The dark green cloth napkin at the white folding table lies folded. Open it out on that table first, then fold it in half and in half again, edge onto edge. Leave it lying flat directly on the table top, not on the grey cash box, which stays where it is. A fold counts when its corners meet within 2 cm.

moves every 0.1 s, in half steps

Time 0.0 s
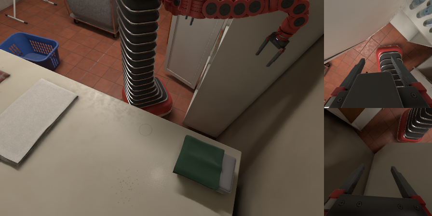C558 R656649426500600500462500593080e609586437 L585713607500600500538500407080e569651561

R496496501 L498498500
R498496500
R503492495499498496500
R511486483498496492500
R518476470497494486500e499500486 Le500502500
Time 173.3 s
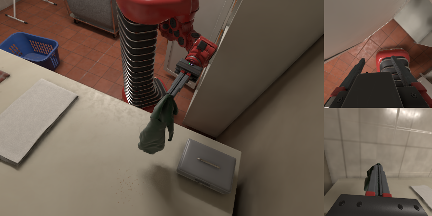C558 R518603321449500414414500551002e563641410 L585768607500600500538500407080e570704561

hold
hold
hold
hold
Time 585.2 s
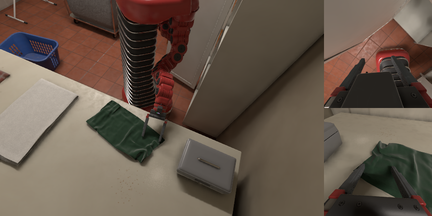C558 R511711331479555420404503528080e520697429 L584768607500600500538500407080e569704561

R503440505503500504500
R510432510505506503500
R517434513506512501500
R522446516508518498500
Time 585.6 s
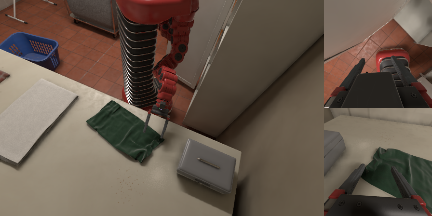C558 R513702332476557422405501530080e521691426 L584768607500600500538500407080e569704561

R517462513
R510478510504510499500
hold
hold
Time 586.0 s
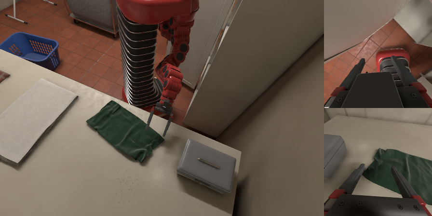C558 R515698333472559424406501535080e525687424 L585768607500600500538500407080e570704561

R498498500
hold
R496500499500498500460
R487514488500490502460
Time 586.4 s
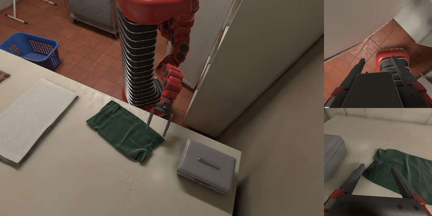C558 R515698333472559424406501535080e525687424 L584768607500600500538500407080e569704561

R477526480498480502460
R477526480496480503460
R483514487496486501460
R491504496498494500460
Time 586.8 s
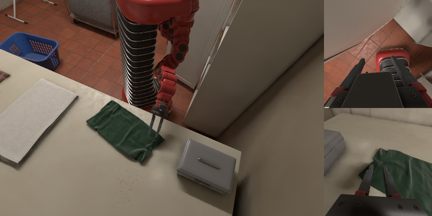C558 R512702330478558422404500527020e522689425 L584768607500600500538500407080e570704561

hold
R496498501
hold
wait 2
R491512496495490497500
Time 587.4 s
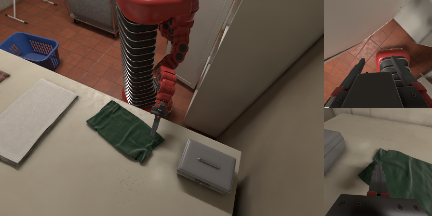C558 R512702330478558421404500526000e521689425 L584768607500600500538500407080e569704561

R484528491493480495500
R482544492493480495500
R487548495
R494536499
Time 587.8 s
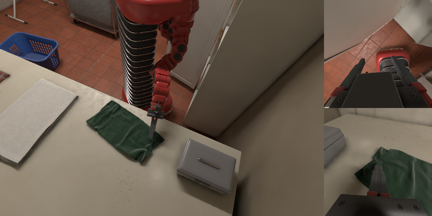C558 R510707329486556418402502518000e517694427 L584768607500600500538500407080e569704561

hold
R498508502
hold
hold
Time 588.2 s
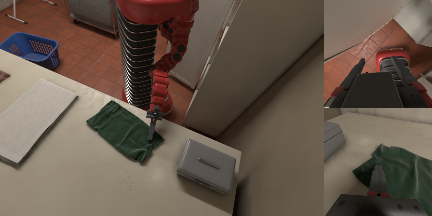C558 R510710329487556418401502517000e516696428 L584768607500600500538500407080e569704561

R500498500
hold
R500500500
R498504500
R498506500
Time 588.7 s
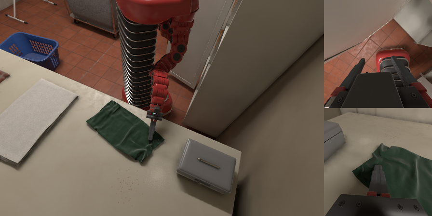C558 R510711329487556418401502517000e516696428 L584768607500600500538500407080e569704561

R498506502
R498506502
R498508502
R498508500
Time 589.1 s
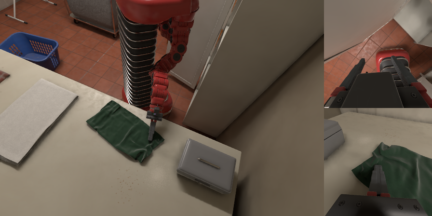C558 R510712329487555418401502517000e516697429 L584768607500600500538500407080e569704561

R498508500
R498498500
hold
hold
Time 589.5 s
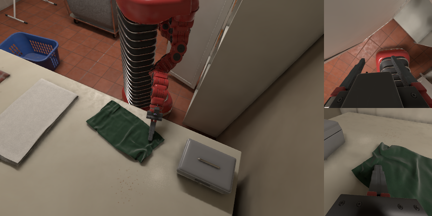C558 R510712329487555418401502517000e516697429 L584768607500600500538500407080e569704561

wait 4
R498500502
hold
hold
R498500500
hold
hold
R512500499500500500540
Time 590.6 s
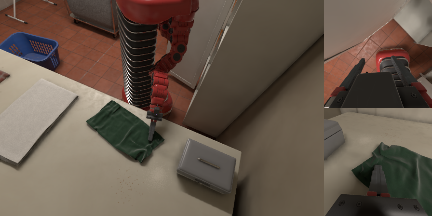C558 R510712329487555418401502517000e516697429 L584768607500600500538500407080e569704561

R524498497500500500540
R532498495500500498540
R532498495502500500540
R532498495502500500540
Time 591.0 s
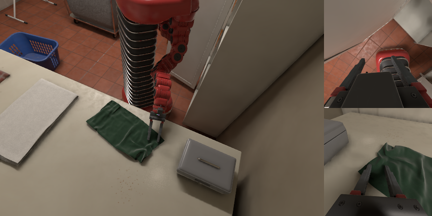C558 R514712328487555418401502517047e518697428 L585768607500600500538500407080e569704561

R530498496500500500539
R526498497
R522500495
hold
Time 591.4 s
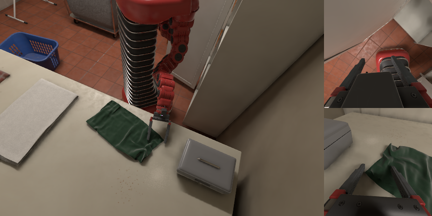C558 R518712327487555418401502517079e521697427 L584768607500600500538500407080e569704561

R508500498
hold
hold
hold
R500472502502500500500
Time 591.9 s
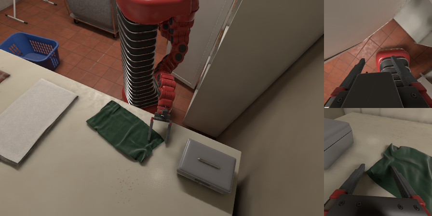C558 R519712327487555418401502517079e522697427 L584768607500600500538500407080e569704561

R503446505502500502500
R506430511504514501500
R508434519506526501500
R506454517506526499500
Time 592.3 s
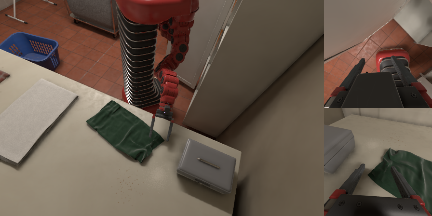C558 R521704328483556419402501521078e524692425 L584768607500600500538500407080e569704561

R502472512504520499500
hold
hold
hold
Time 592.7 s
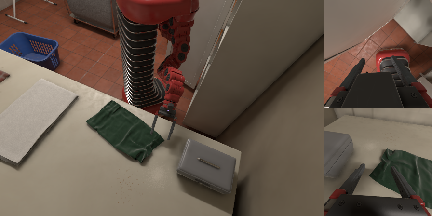C558 R521701329477558422404501529078e528689423 L585768607500600500538500407080e570704561

hold
R475496517500506500500
R450492533500512500500
R419488554500518502500
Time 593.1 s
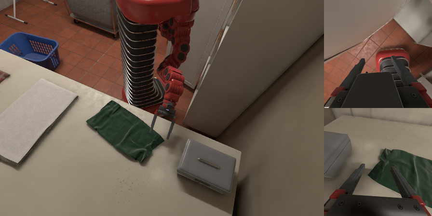C558 R520701330475558422405501531078e527688424 L585768607500600500538500407080e569704561

R399486566500524502500
R385486575500528502500e433496543 Le500500500
R378488579500530500500
R376492581500528500500
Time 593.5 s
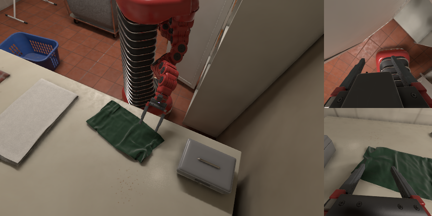C558 R504698341464557426410500544078e517688430 L584768607500600500538500407080e569704561

R372498580502528500500
R371500578502526500500
R371506576502524500500
R370510574500524500500
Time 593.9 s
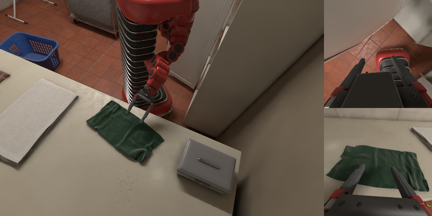C558 R485698353454557432417500556078e506687439 L584768607500600500538500407080e569704561

R370512574500524500500e440508553 Le500502500
R374510571500522500500e447514548 Le500500500
R381510568500520500500e452514543 Le500500500
R394510559500518500500e460516535 Le500500500
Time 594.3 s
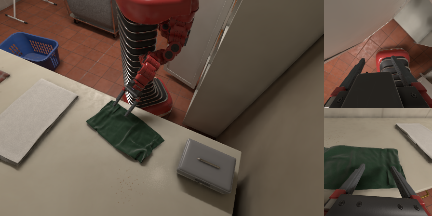C558 R468700363447557437423500564078e497688447 L584768607500600500538500407080e569704561

R411508551500516500500e467512529
R440506535
hold
hold
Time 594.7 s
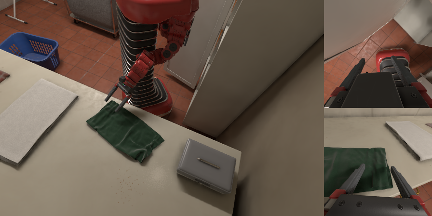C558 R455701370443558442429500570078e493690450 L584768607500600500538500407080e569704561

hold
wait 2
R498498500
R502500502500500500460
R526506505504498497460
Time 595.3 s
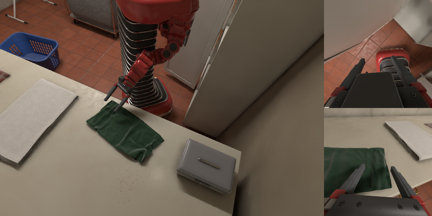C558 R454702371442557442429500570078e493690451 L584768607500600500538500407080e569704561

R549516508507494492460
R553536509507494492460e508510509
R540554508505496495464e509522514
R522552506
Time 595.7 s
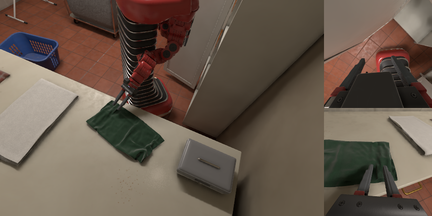C558 R462707372445561442427500569024e494691452 L584768607500600500538500407080e569704561

hold
hold
R500502502
hold
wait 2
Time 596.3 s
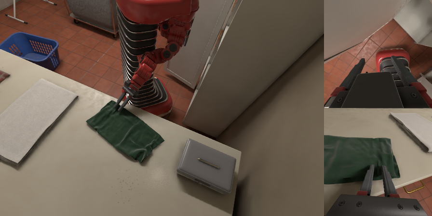C558 R462710372446561442427500568023e495694453 L584768607500600500538500407080e569704561

hold
R498500500
R498504500
R498506500
R500508500
R500508502
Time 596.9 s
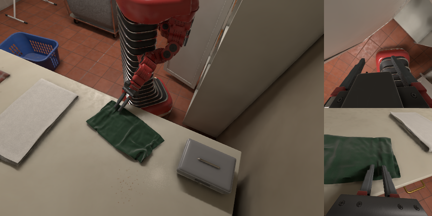C558 R462711372446561442427500568023e495694453 L584768607500600500538500407080e569704561

R500508502
R498508502
R498508500
R498508500
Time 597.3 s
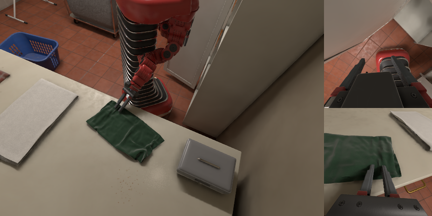C558 R462712372446561442427500569023e495695454 L584768607500600500538500407080e569704561

R498510500
R498498500
hold
hold
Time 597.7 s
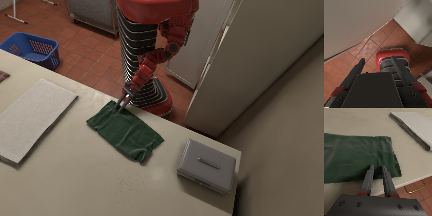C558 R462712372445561442427500569023e495695454 L584768607500600500538500407080e569704561

hold
hold
hold
R498500500
R498502500
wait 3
R493502506502500500532
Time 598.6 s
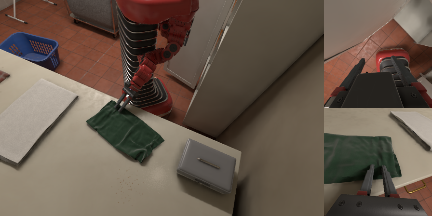C558 R462712372446561442427500568023e495695454 L584768607500600500538500407080e569704561

R486502511
R481502516
R479502517
hold
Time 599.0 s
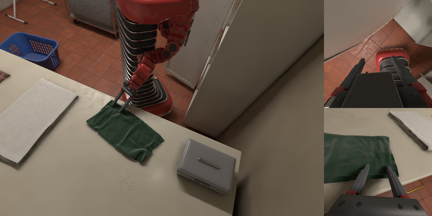C558 R460712374445561443427499569054e494695455 L584768607500600500538500407080e569704561

R491502508
hold
R496502503
hold
hold
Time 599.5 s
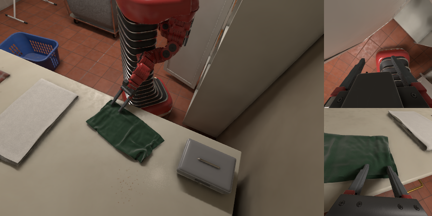C558 R460712374446561442427500568055e493695456 L584768607500600500538500407080e569704561

R491478498500502500500
R484454493498502500500
R472438483495504503500
R464438477493506506500
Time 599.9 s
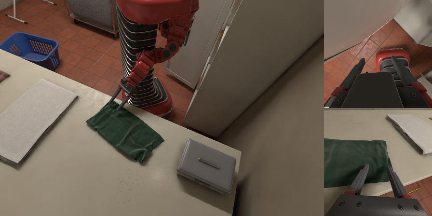C558 R457706373445560442428500569055e493692455 L584768607500600500538500407080e569704561

R469454478
hold
hold
hold
